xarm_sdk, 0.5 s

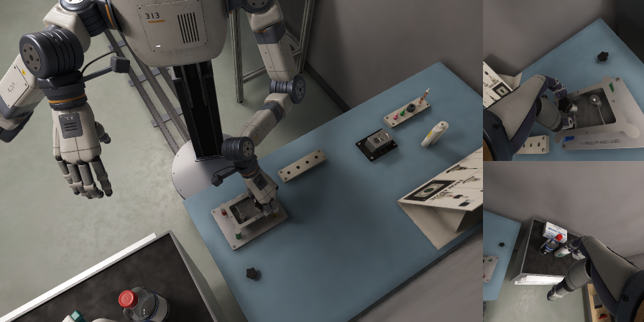R 544 -155 551, 0 0 -100, 100 0 0, 96, tips 15 -12 123, 21 106 124, 4 106 125, -13 107 122, -28 104 102. L 504 163 103, 1 -1 -100, -82 -58 0, 50, tips 15 -14 124, 24 -80 125, 7 -79 125, -10 -40 66, -21 -39 60. Base. Camera 907 81 1156, -47 4 -88, 15 99 -4
right.set_servo_cartesian([543.8, -154.5, 550.8, -180.0, 0.0, 90.0])
right.set_gripper_position(850)
right.move_thumb(15.0, -12.0, 123.1)
right.move_index(21.1, 105.6, 124.2)
right.move_middle(4.0, 106.2, 125.3)
right.move_ring(-12.5, 106.7, 121.6)
right.move_little(-28.1, 104.4, 102.2)
left.set_servo_cartesian([503.8, 163.4, 102.7, -180.0, -0.7, -54.7])
left.set_gripper_position(444)
left.move_thumb(14.9, -14.2, 124.0)
left.move_index(23.5, -79.6, 125.0)
left.move_middle(6.7, -79.1, 124.6)
left.move_ring(-10.2, -40.4, 66.1)
left.move_little(-21.3, -39.4, 59.6)
base.move(0.0, 0.0, 0.0)

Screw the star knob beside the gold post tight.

right.set_servo_cartesian([544.0, -154.4, 550.7, -180.0, 0.0, 90.0])
left.set_servo_cartesian([502.9, 162.2, 102.5, -179.8, 0.1, -29.1])
left.set_gripper_position(335)
left.move_thumb(15.0, -18.5, 125.1)
left.move_index(23.5, -74.7, 125.0)
left.move_middle(6.7, -75.6, 124.6)
left.move_ring(-9.2, -40.4, 66.1)
left.move_little(-21.3, -38.4, 59.6)
base.move(0.0, -0.1, 0.0)
